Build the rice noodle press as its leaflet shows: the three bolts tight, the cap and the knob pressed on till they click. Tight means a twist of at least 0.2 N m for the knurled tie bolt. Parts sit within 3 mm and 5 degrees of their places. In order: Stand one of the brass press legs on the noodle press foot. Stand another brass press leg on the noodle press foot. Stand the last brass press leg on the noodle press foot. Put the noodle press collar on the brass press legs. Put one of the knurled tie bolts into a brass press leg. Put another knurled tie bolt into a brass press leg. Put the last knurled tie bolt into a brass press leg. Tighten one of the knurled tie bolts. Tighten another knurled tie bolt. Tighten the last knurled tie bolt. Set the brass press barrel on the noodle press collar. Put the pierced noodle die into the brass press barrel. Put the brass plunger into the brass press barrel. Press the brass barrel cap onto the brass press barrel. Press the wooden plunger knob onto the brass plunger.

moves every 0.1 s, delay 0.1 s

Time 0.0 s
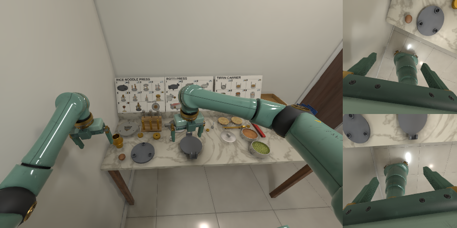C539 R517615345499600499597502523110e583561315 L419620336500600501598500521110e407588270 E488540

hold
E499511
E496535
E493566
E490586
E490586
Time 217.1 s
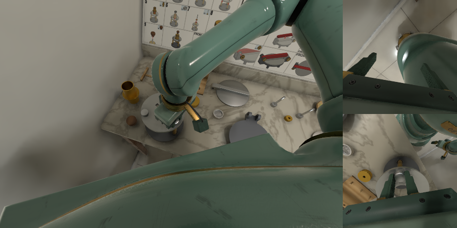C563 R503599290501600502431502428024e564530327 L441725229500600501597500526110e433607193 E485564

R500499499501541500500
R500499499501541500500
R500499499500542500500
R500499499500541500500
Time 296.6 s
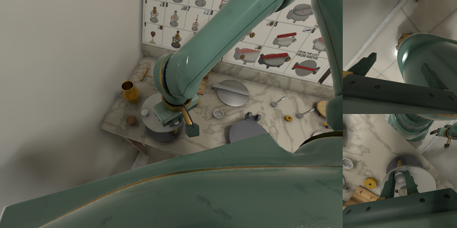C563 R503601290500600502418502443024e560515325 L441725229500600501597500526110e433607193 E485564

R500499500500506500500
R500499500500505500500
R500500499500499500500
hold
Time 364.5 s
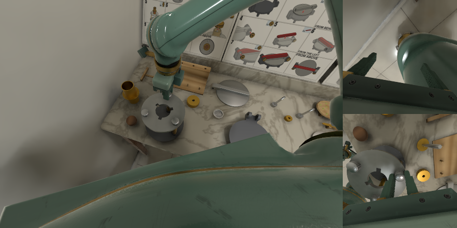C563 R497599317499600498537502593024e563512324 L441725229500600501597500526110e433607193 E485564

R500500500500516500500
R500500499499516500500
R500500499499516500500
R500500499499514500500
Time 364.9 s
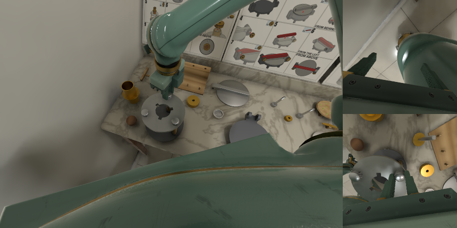C563 R497599317499600498558502582024e562510324 L441725229500600501597500526110e433607193 E485564

R500500499500508500500
R500499499500503500500
hold
hold
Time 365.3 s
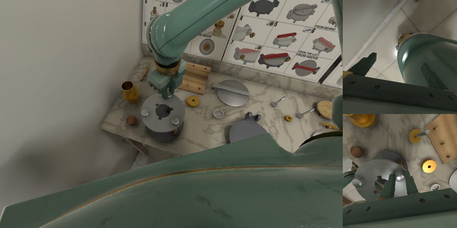C563 R497599317499600498568502573024e561509323 L441725229500600501597500526110e433607193 E485564

R500499499500504500500
R500500499499518500500
R500500499499532500500
R500500499499538500500
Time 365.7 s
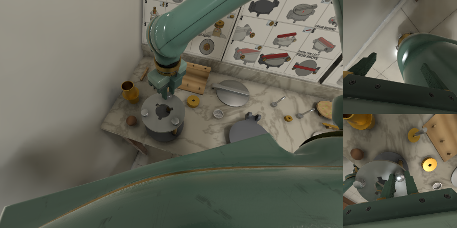C563 R497599317498600498576502565024e560508323 L441725229500600501597500526110e432607193 E485564

R500500499499540500500
R500500499499540500500
R501500500499540500500
R501499499499540500500
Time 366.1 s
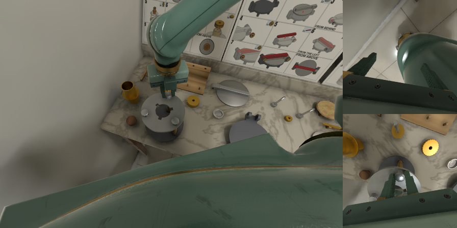C563 R497599317497600498599503515024e557503321 L441725229500600501597500526110e432607193 E485564

R500499499500540500500
R500499499500540500500
R500499499499541500500
R500499499499540500500
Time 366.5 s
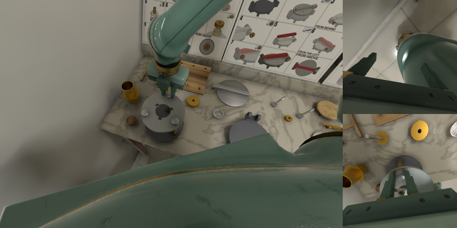C563 R497599317497600499591503458024e553497318 L441725229500600501597500526110e432607193 E485564

R500499500500536500500
R500499500500522499500
R500499500500508499500
hold
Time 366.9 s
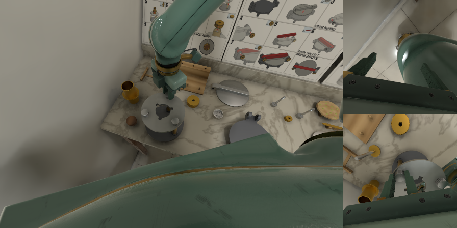C563 R498599317497600500561502421024e549493315 L441725229500600501597500526110e433607193 E485564

hold
R500500500500500500514
hold
hold
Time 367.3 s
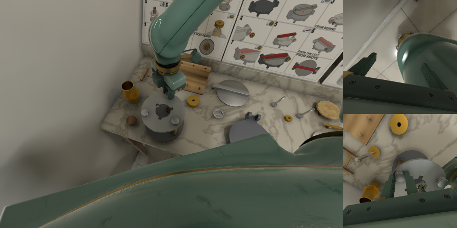C563 R498599317497600500560502420036e549492315 L441725229500600501597500526110e433607193 E485564

hold
hold
R500499499500494500500
R500499499500473500500
R500500499501451500500
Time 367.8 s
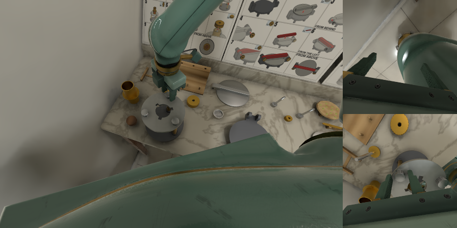C563 R498599317497600500562502422038e549493315 L441725229500600501597500526110e433607193 E485564

R501500500501440500500
R501500500501438500500
R500500500501439500500
R500500500501438500500
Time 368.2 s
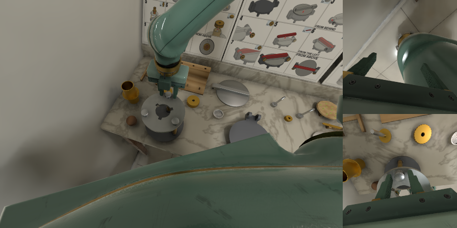C563 R497599317497600499600503500038e557503321 L441725229500600501597500526110e433607193 E485564

R500500500500438500500
R499500500500438500500
R499500499501438500500
R500500499501438500500
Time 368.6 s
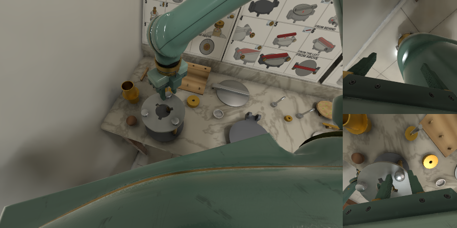C563 R497599317498600498562503578038e562512324 L441725229500600501597500526110e433607193 E485564

R501500499501438500500
R501500500501438500500
R500500500501438500500
R499500500501443500500
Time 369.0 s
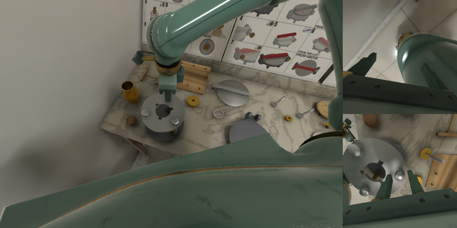C563 R497599317500600499478501597038e566520326 L441725229500600501597500526110e432607193 E485564

R499500500500466500500
R500500500500488500500
hold
hold
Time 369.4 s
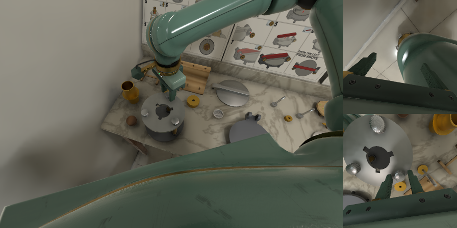C563 R496599317501600499440501580038e566522326 L441725229500600501597500526110e433607193 E485564

R500499499500500500500
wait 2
R500500499500500500492
hold
R500500500500500500492
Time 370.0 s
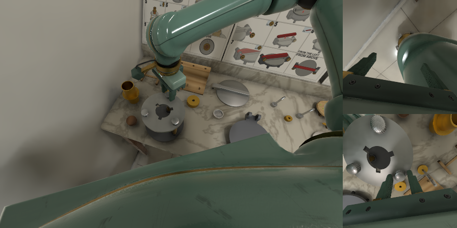C563 R496599317501600499440501580030e566522326 L441725229500600501597500526110e433607193 E485564

hold
R500500500500500500492
hold
R500500500500500500492
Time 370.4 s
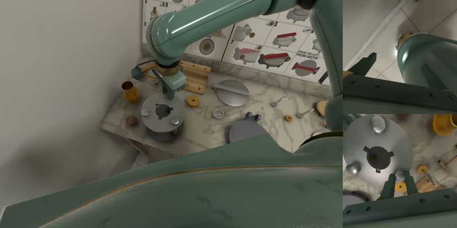C563 R496599317501600499440501580024e566522326 L441725229500600501597500526110e433607193 E485564

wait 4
R500500500500504500500
R500500500500518500500
R500500500500533500500
R500500500500540500500
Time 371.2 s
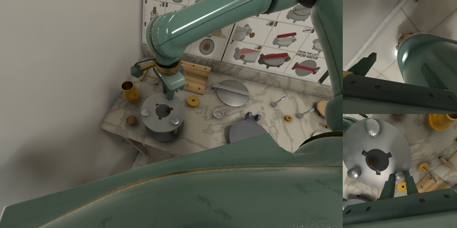C563 R496599317500600499454501589024e566521326 L441725229500600501597500526110e432607193 E485564

R500500500499542500500
R500500500499541500500
R500500500499541500500
R500500500499541500500
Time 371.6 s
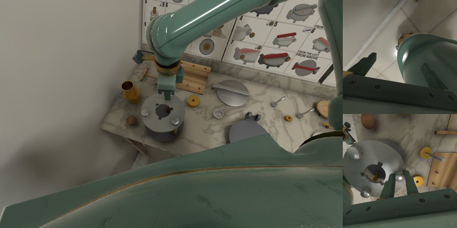C563 R496599317499600499512502599024e564517325 L441725229500600501597500526110e432607193 E485564

R500500500499541500500
R500500500499541500500
R500499500499541500500
R500499500499541500500
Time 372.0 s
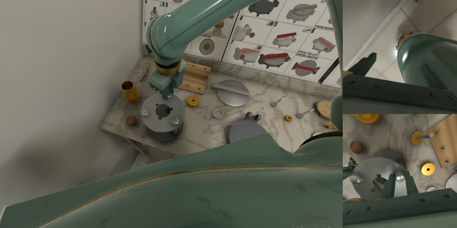C563 R497599318498600498566502575024e562511324 L441725229500600501597500526110e433607193 E485564

R500499500499542500500
R500499499499541500500
R500499499499541500500
R501499499499541500500
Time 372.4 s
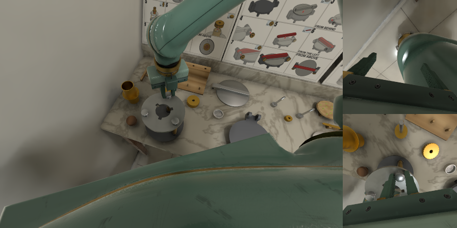C563 R497599317498600499597503525024e559506322 L441725229500600501597500526110e432607193 E485564

R501499499500541500500
R500499499500541500500
R500499499499541500500
R500499499499541500500
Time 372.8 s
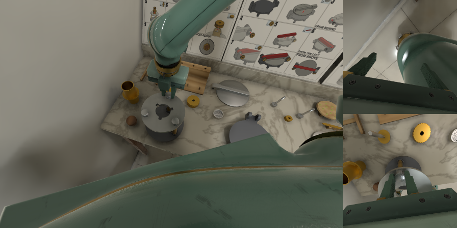C563 R498599317497600500594503466024e555500320 L441725229500600501597500526110e432607193 E485564

R500499499499541500500
R500499499500537500500
R500499499500523500500
R500499499500509500500
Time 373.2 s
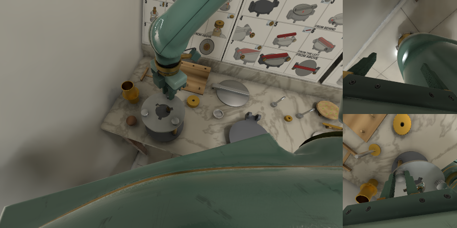C563 R498599317497600500562502422024e551495317 L441725229500600501597500526110e433607193 E485564

hold
hold
R500499499500500500514
hold
